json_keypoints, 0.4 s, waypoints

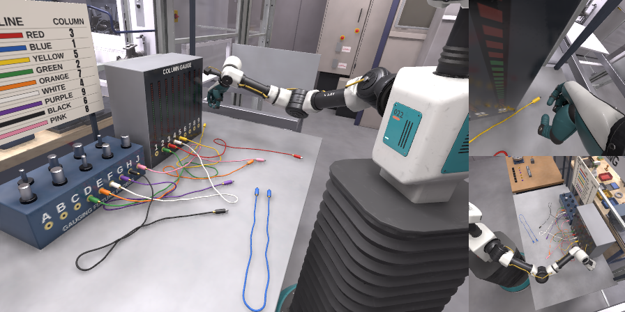R 457 -674 109, 8 15 -99, 34 -93 -11, 10, tips 17 29 106, 17 65 108, 6 43 74, -10 40 66, -22 39 60. Base. Camera 589 493 515, -19 -86 -48, -98 17 8
{"arm": {"points": [447.3, -692.2, 226.9, 452.2, -660.1, 110.4, 462.5, -688.3, 107.0], "thumb": [17.1, 29.0, 106.2], "index": [17.4, 65.3, 107.9], "middle": [6.3, 43.1, 73.7], "ring": [-9.7, 40.1, 66.2], "little": [-21.7, 39.1, 59.8]}, "base": [0.0, 0.0, 0.000]}

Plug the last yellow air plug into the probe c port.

{"arm": {"points": [479.9, -701.9, 214.5, 462.1, -687.5, 95.7, 483.2, -709.6, 93.8], "index": [17.1, 65.4, 107.7], "middle": [6.3, 43.2, 73.9], "little": [-21.6, 39.1, 59.9]}, "base": [-0.1, 0.0, 0.000]}
